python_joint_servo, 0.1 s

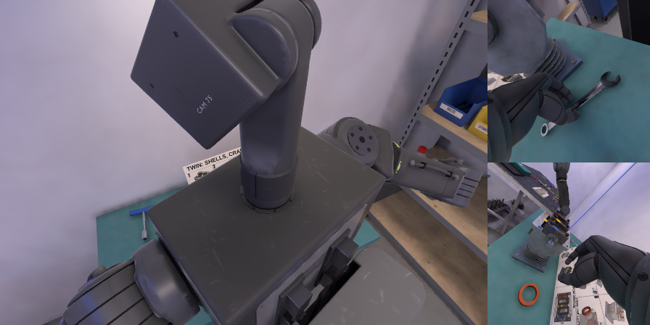R joints -56 45 30 112 110 -61 -93, 228 -353 241, 11 23 -97, 42 87 25, 11, tips 12 23 105, 13 56 105, 6 37 62, -8 34 55, -18 33 50. L joints 26 25 -76 67 82 -43 -85, 321 65 13, 2 4 -100, 29 96 4, 21, tips 13 -23 105, 18 -55 105, 3 -56 105, -11 -56 103, -24 -58 92. Torso joints 936. Base. Camera -97 145 976, 56 -42 -72, -64 -77 -4
right.servo_j([-0.982, 0.789, 0.532, 1.949, 1.923, -1.071, -1.626])
right.gripper.move(0.011)
right.move_thumb(0.012, 0.023, 0.105)
right.move_index(0.013, 0.056, 0.105)
right.move_middle(0.006, 0.037, 0.062)
right.move_ring(-0.008, 0.034, 0.055)
right.move_little(-0.018, 0.033, 0.050)
left.servo_j([0.448, 0.435, -1.331, 1.162, 1.428, -0.744, -1.488])
left.gripper.move(0.021)
left.move_thumb(0.013, -0.023, 0.105)
left.move_index(0.018, -0.055, 0.105)
left.move_middle(0.003, -0.056, 0.105)
left.move_ring(-0.011, -0.056, 0.103)
left.move_little(-0.024, -0.058, 0.092)
torso.move(0.936)
base.move(0.000, 0.000, 0.000)

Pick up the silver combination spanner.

right.servo_j([-0.981, 0.790, 0.532, 1.950, 1.923, -1.070, -1.624])
left.servo_j([0.447, 0.431, -1.332, 1.152, 1.427, -0.742, -1.493])
left.gripper.move(0.010)
left.move_thumb(0.013, -0.028, 0.105)
left.move_index(0.018, -0.050, 0.105)
left.move_middle(0.003, -0.051, 0.105)
left.move_ring(-0.011, -0.051, 0.103)
left.move_little(-0.023, -0.053, 0.092)
